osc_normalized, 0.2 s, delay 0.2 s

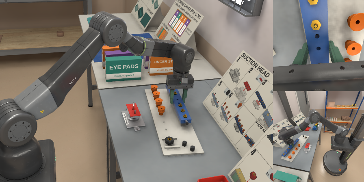R 717 240 48, 0 0 -100, -99 12 0, 44. Base. Camera 226 -861 809, 22 83 -52, 97 -24 4

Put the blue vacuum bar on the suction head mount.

[-0.156, -0.030, 0.073, -0.003, 0.004, 0.020, 0.39, 0.000, 0.000, 0.000]
